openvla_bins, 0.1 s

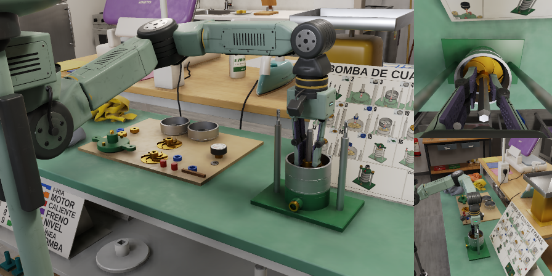R 215 38 932, 5 93 35, 80 18 -57, 21. Base. Camera 495, -4 -93 -36

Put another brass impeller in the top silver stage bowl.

128 128 128 129 128 128 75 128 128 128
